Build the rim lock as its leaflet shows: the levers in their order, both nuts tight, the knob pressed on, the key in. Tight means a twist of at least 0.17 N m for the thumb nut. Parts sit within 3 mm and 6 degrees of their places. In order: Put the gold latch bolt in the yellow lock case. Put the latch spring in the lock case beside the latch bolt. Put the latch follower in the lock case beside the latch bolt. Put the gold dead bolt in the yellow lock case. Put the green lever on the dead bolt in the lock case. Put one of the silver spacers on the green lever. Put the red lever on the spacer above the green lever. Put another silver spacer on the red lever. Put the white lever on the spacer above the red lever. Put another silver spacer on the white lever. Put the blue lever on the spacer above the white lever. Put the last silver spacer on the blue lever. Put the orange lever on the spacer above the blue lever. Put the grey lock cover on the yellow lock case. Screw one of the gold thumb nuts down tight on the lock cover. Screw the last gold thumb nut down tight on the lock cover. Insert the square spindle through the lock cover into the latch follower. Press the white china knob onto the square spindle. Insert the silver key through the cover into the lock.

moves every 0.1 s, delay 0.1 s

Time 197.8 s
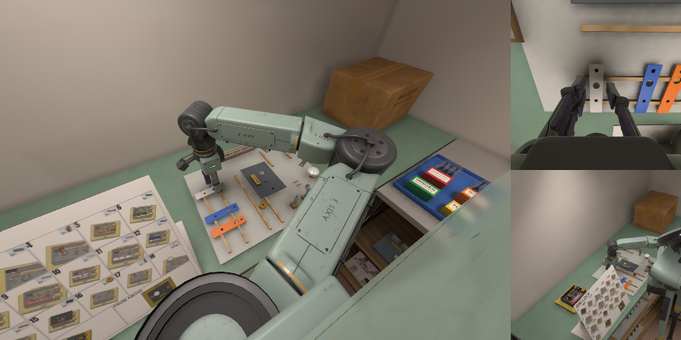C548 R464624345500600500550500414036e549563311 E470548

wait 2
R500501500
R500502500
R500505500
R500507500
R500508500
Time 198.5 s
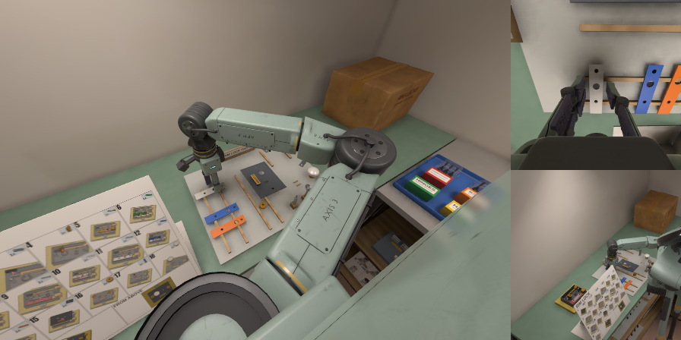C548 R465625345500600500550500414036e549564311 E470548

R501507500500500499500
R501505500
R501503500
hold
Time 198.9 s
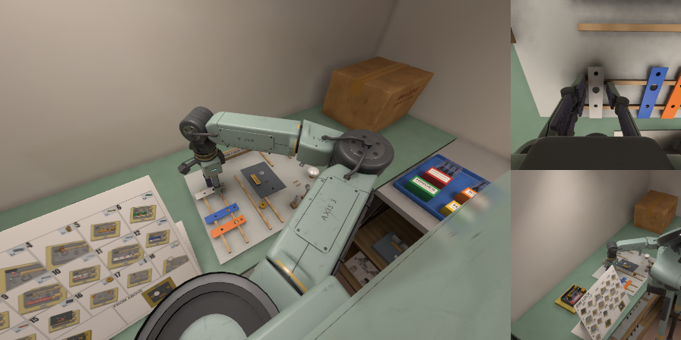C548 R465628345500600500550500414035e549565312 E470548

hold
R500502500500500500490
R500502500500500500490
R500502500500500500490
R500502500500500500487
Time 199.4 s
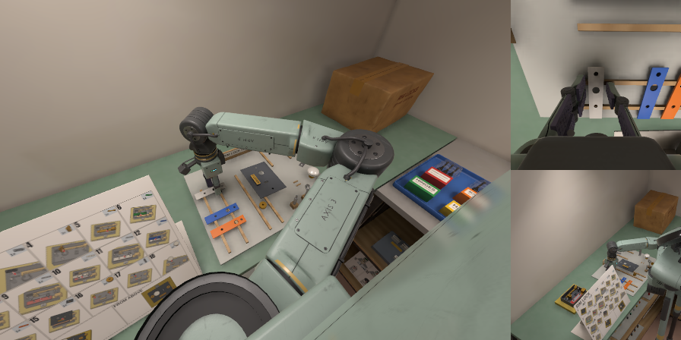C548 R465628345500600500550500414030e549565312 E470548

hold
hold
hold
hold
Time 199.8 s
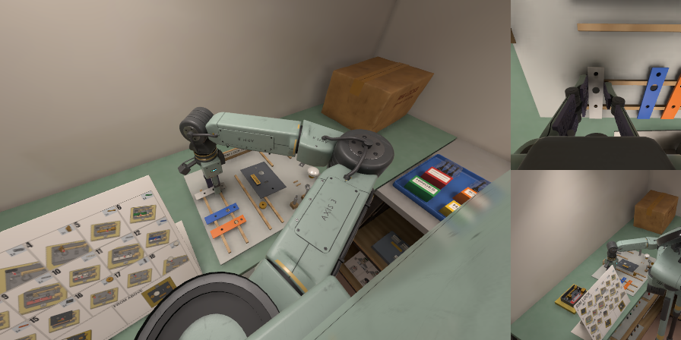C548 R465628345500600500550500414026e549565312 E470548

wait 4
R500499500
R499497500
R497491500
R494485501
R486479503
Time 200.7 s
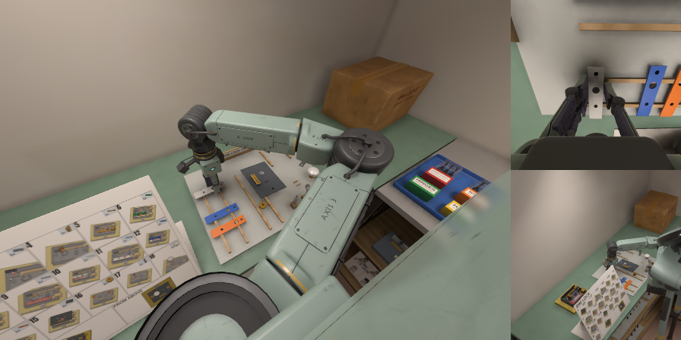C548 R464624345500600500550500414026e548563312 E470548

R478477505
R471476505
R466477504
R461481499499500500500
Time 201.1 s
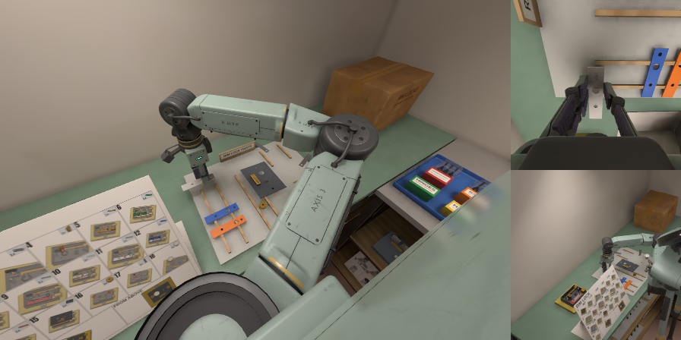C548 R452615347500600500550500414026e538558318 E470548

R459488492
R457493485498500499500
R457497480498500499500
R456499478498500499500
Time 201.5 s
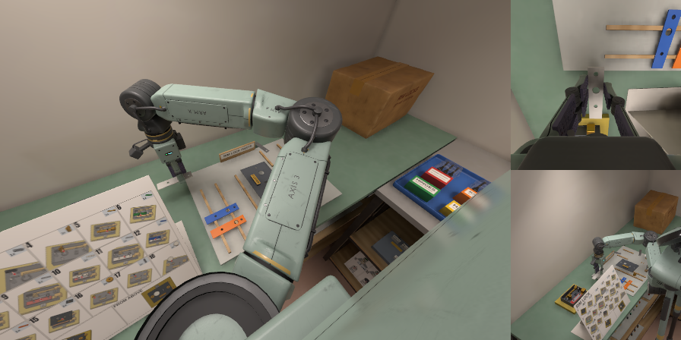C548 R435611341502600497550497414026e522554325 E470548

R454500477498500499500
R455500478498500499500
R455500477498499500500
R455499476498499500500
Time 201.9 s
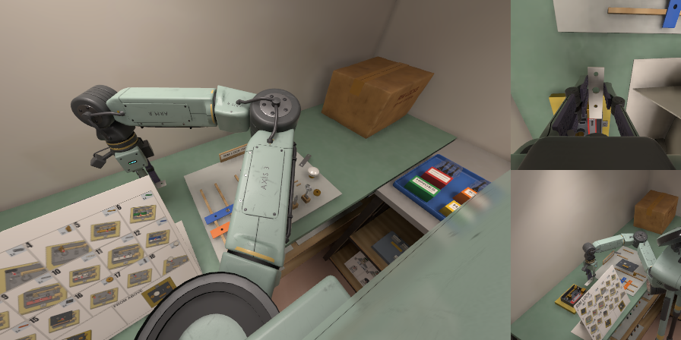C548 R416611332504600494551493414026e504553330 E470548

R456499477498500499500
R455499477498500499500
R457501479498500500500
R464503481498500500500
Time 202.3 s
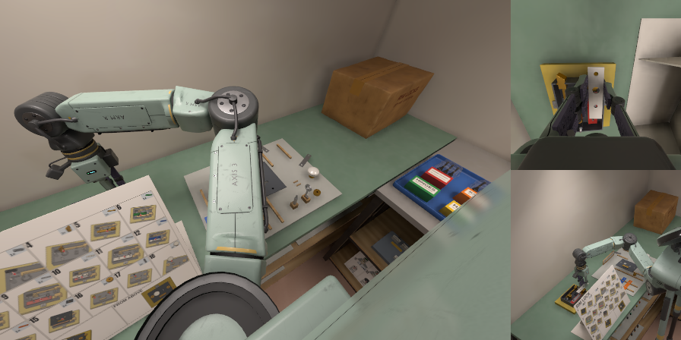C548 R398611322506599491551490414026e485553330 E470548

R471506484
R477509488
R483511492
R490509496
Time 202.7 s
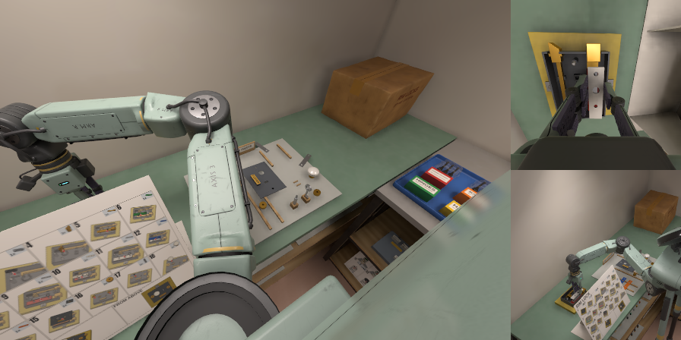C548 R388615317506599490551488415026e474555330 E470548

R494506498
R497503499
hold
hold
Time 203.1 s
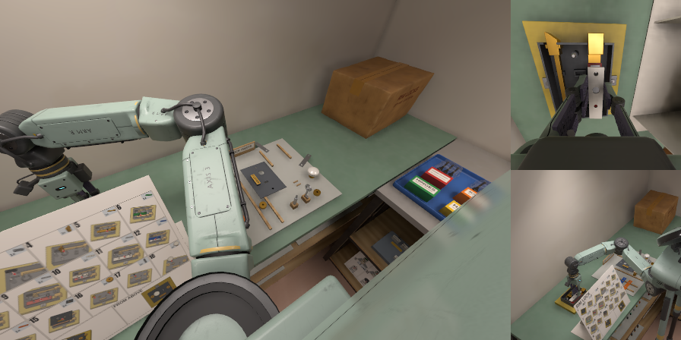C548 R386616316506599490551489415026e472556329 E470548

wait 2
R501501500
hold
R500503500
R500504499
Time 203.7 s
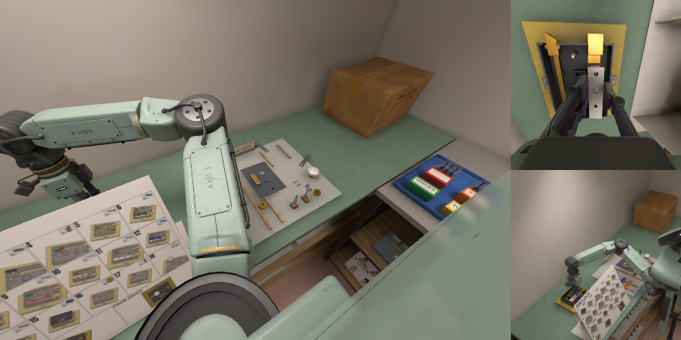C548 R386617316506599490551489415026e473556330 E470548

R500504499
R500504500
R500503500
R500502500
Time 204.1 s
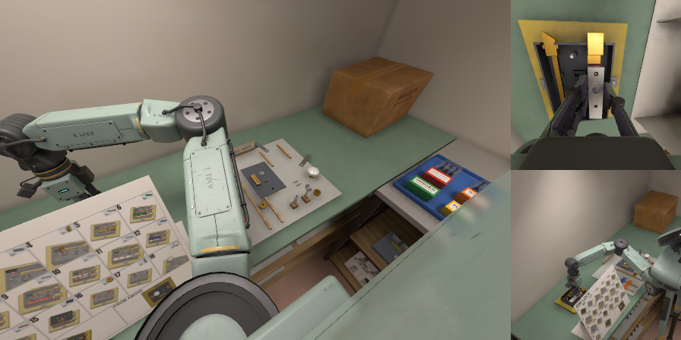C548 R386619316506599490551489415026e473557330 E470548

hold
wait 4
R500500500499500500515
R500500500499500500504
hold
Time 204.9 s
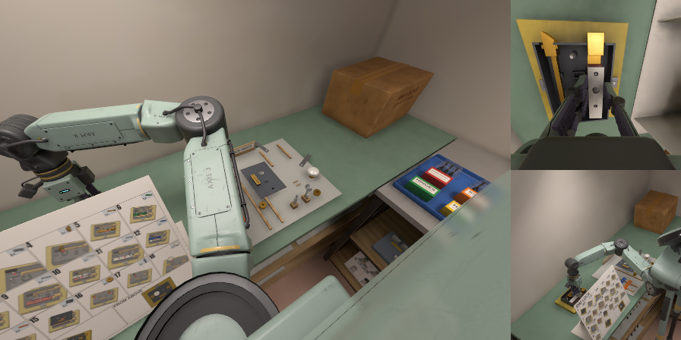C548 R386619316506599489551488415031e473558330 E470548

hold
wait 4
R500497500
R502493501
R506486504
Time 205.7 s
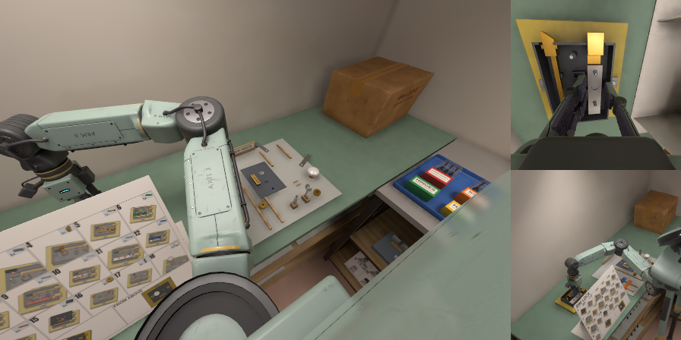C548 R386618316506599489551488415030e473557330 E470548

R512481508501501500500
R521481515501504500500
R530486522501508499500
R538493529501512499500
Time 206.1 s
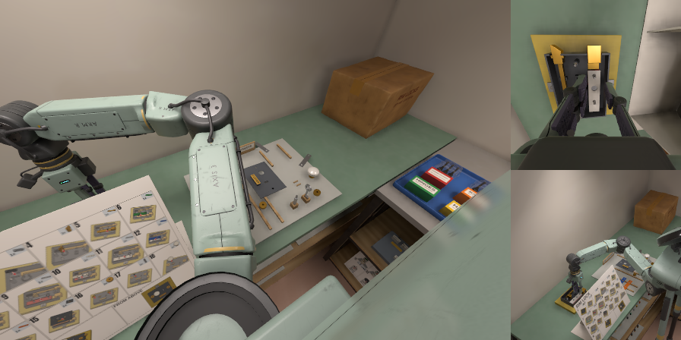C548 R393611321505599490547489413030e482553330 E470548

R541497532502514499500
R544499534502516499500
R544500534502516499500
R544500534502516499500
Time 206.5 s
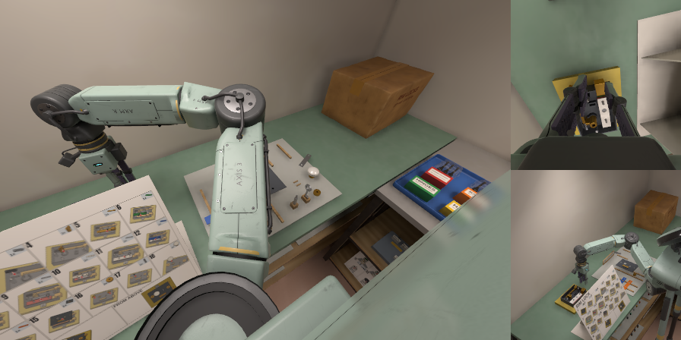C548 R410610334504600492528491404030e499551330 E470548

R543500534502516499500
R543500534502516499500
R544501535502516499500
R544500534502516499500
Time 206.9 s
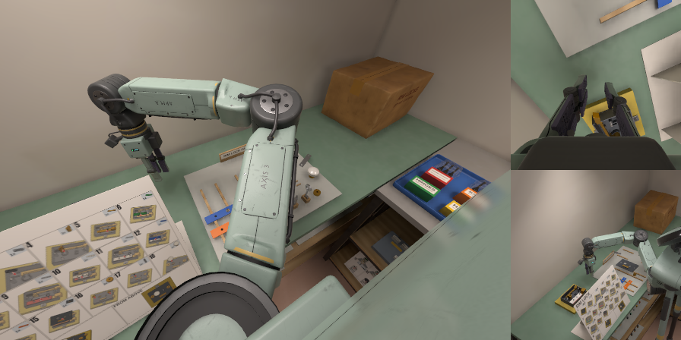C548 R428610348503600494506494400030e514551327 E470548

R544500534502516499500
R545500534502516500500
R544501534502516500500
R543501534501516500500
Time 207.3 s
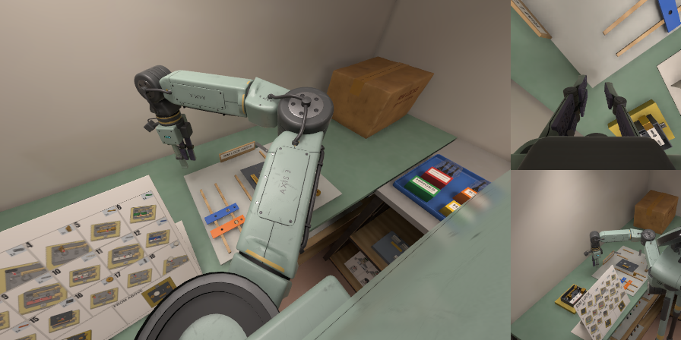C548 R446610362502600496483496402030e526551322 E470548

R543500534501516499500
R544500534502516499500
R544500533502516500500
R543500533502516500500
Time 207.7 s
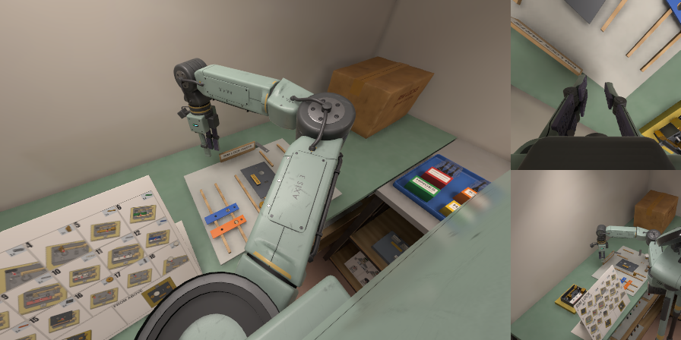C548 R464610376502600497460498408030e533552319 E470548

R543500534502516500500
R543500534502516500500
R544500534502516500500
R541502534502514500500
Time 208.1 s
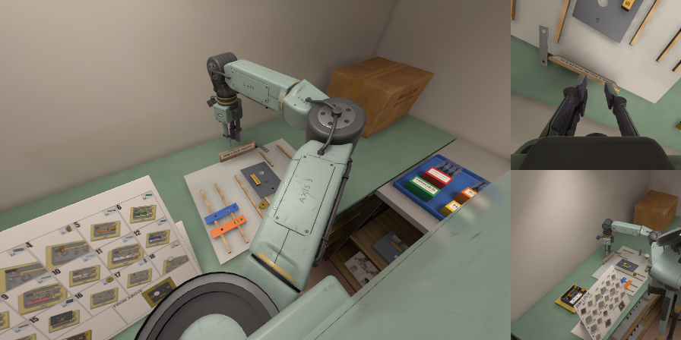C548 R482610390500600498440499420030e535553318 E470548

R538506535502513500497
R531511533501510500507
R525514529501507500500
R517519522501504500500
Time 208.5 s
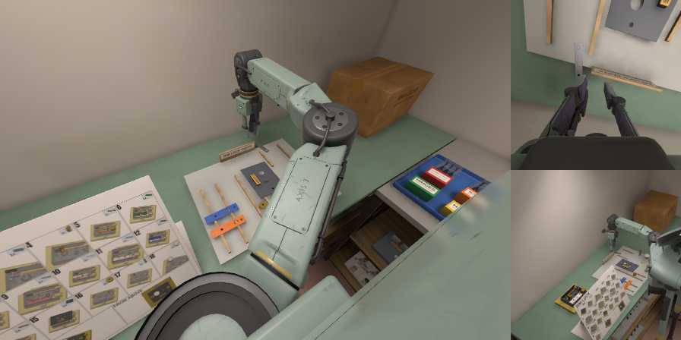C548 R497613404500600499428499431027e532558322 E470548

R509522513
R503525506501501499500
R500524502
R500519501
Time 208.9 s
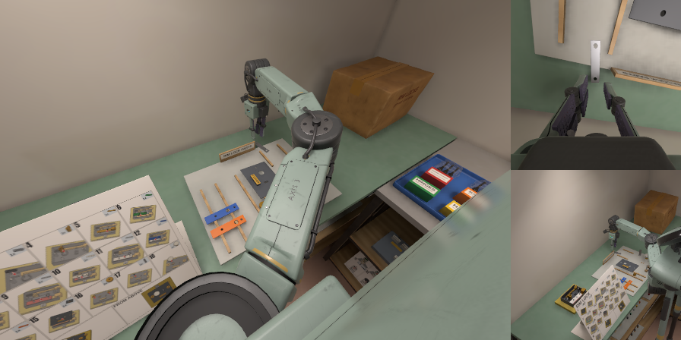C548 R501622409500600500425500433027e531563323 E470548

R500512500
R500505500
hold
hold
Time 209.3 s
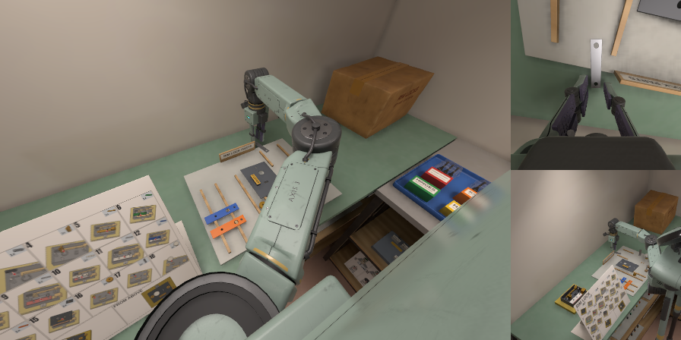C548 R501627409500600500425500433027e531565324 E470548

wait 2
R499501500
R499502500
R500505499
R501506499
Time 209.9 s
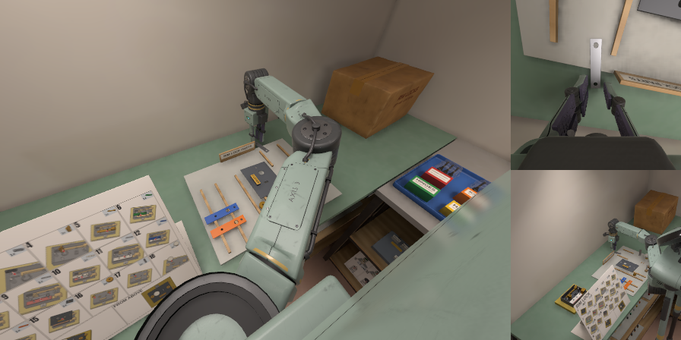C548 R501628409500600500425500433027e531565323 E470548

R501507499
R500507499
R500506499
R500504500
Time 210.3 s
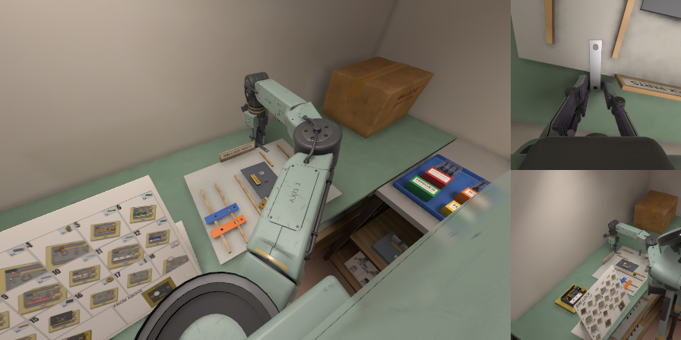C548 R501630408500600500425500433027e532566323 E470548

R500501500499499500500
hold
R499500500500500500500
hold
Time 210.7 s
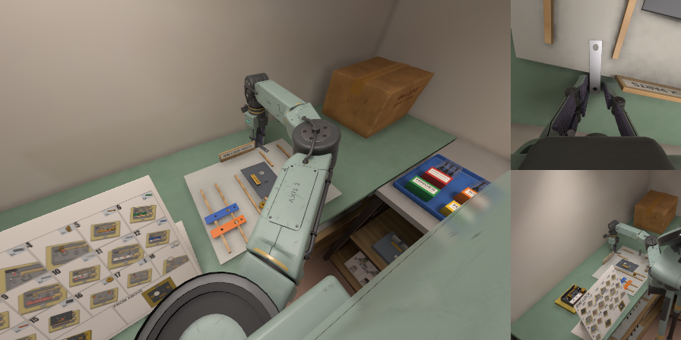C548 R501631408500600500426500433027e532566324 E470548

hold
R501500500500500500485
hold
hold
hold
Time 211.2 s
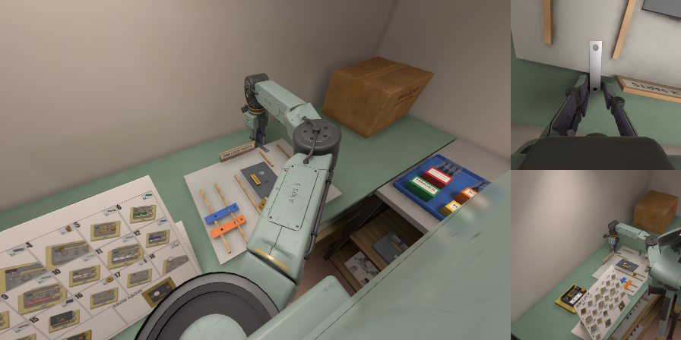C548 R501631408500600500426500433020e532566323 E470548

hold
hold
R499500500500500500494
hold
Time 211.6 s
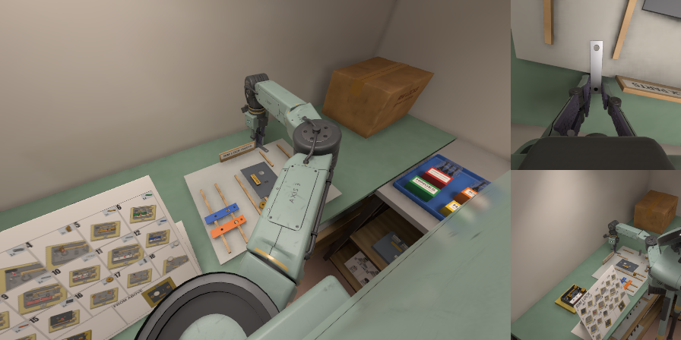C548 R501631408500600500426500433018e532566323 E470548

hold
hold
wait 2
R501496500
R501490500
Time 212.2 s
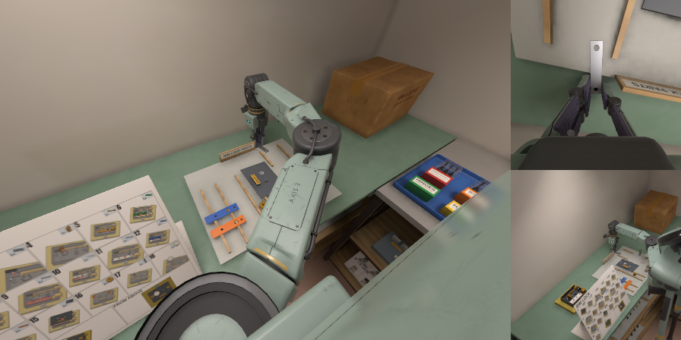C548 R501630408500600500426500433018e532566323 E470548

R501481500
R501474498
R501467494
R499465489500499500500
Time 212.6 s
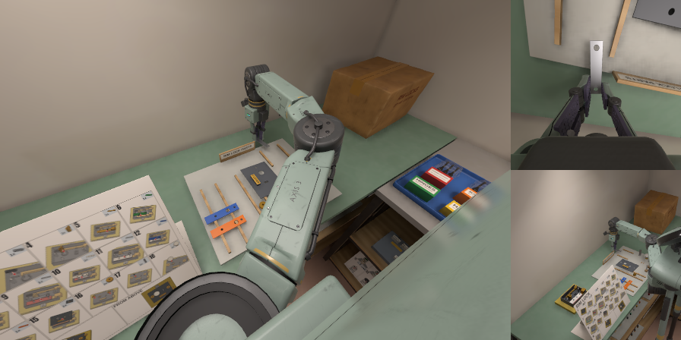C548 R501620407500600500426500433018e532561322 E470548

R490470482500495500500
R480479476499492500500
R468488469499488500500
R462495465499486500500
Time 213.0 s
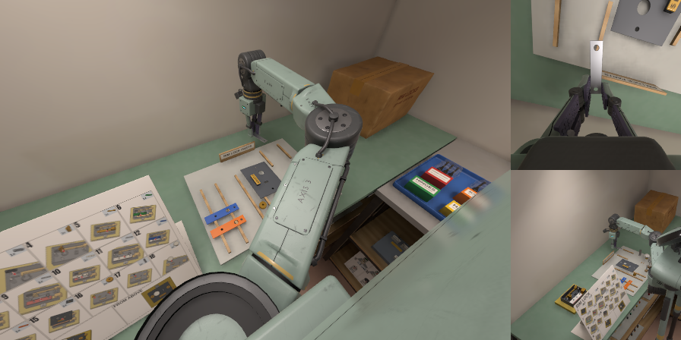C548 R494611398500600500433500426018e536555318 E470548

R457499462499484500500
R456499462499484500500
R456499463499484501500
R456500464499484501500
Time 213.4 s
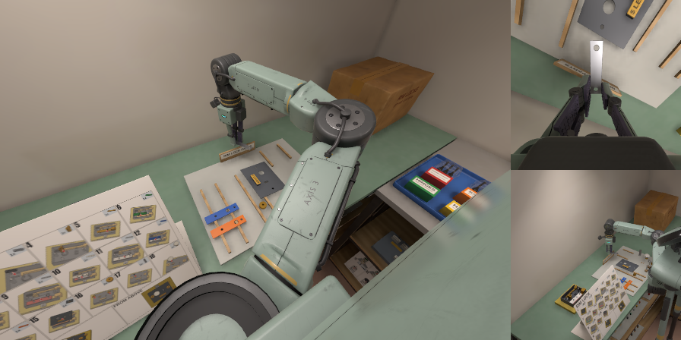C548 R476610382501600500452501413018e538552316 E470548

R455500464499484501500
R455500464499484500500
R455499463500484500500
R456500464500484500500
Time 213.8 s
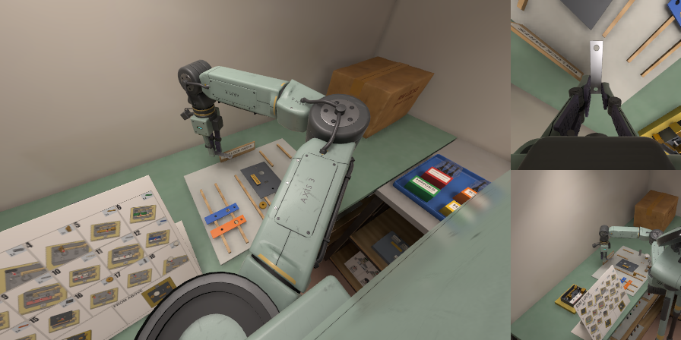C548 R458610368501600500473501404018e533550318 E470548

R458500466499484501500
R461500469499484501500
R471500476499483501500
R479500483500482500500
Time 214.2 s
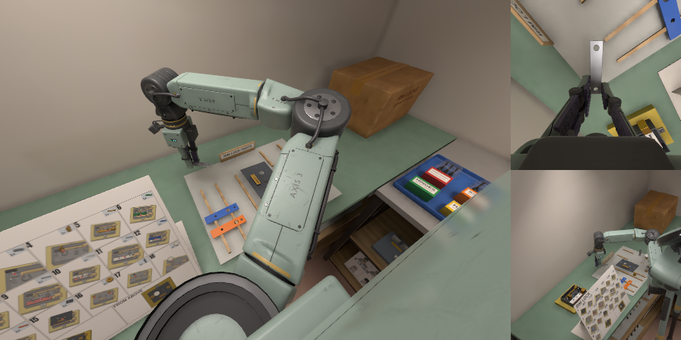C548 R442610355500600500496500400018e526550322 E470548

R487500490500481500500
R490500493499481500500
R492500494499481501500
R492500495500481501500
